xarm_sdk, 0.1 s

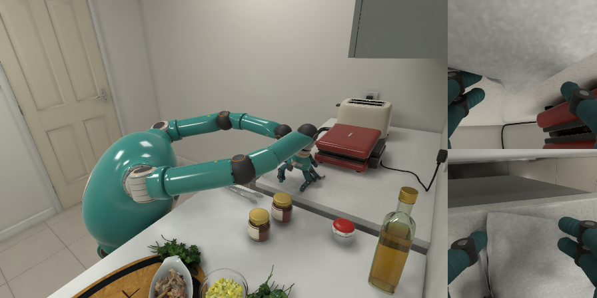R 633 -132 33, -14 15 -98, -69 70 20, 71, tips 0 -44 145, 12 43 146, -12 44 146. L 766 -53 29, 60 -13 -79, 36 92 12, 78, tips 0 48 146, 12 -47 147, -12 -47 147. Camera 304 -970 614, 6 90 -43, 99 -10 -7
right.set_servo_cartesian([633.1, -131.6, 33.0, 168.4, 0.5, -135.5])
right.set_gripper_position(476)
right.move_thumb(0.0, -44.2, 144.6)
right.move_index(11.5, 43.3, 146.0)
right.move_middle(-11.5, 43.9, 146.2)
left.set_servo_cartesian([766.0, -52.9, 28.9, 171.2, 37.2, 153.2])
left.set_gripper_position(525)
left.move_thumb(0.0, 48.1, 145.9)
left.move_index(11.5, -47.4, 146.7)
left.move_middle(-11.5, -46.5, 146.9)

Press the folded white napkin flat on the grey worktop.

right.set_servo_cartesian([636.0, -129.5, 49.0, 168.2, 0.7, -135.5])
right.set_gripper_position(474)
right.move_thumb(0.0, -44.2, 144.9)
right.move_index(11.5, 43.2, 145.3)
right.move_middle(-11.5, 43.3, 145.8)
left.set_servo_cartesian([766.6, -52.8, 27.8, 170.9, 37.2, 153.1])
left.set_gripper_position(534)
left.move_thumb(0.0, 47.9, 145.9)
left.move_index(11.5, -48.7, 147.2)
left.move_middle(-11.5, -46.9, 146.9)
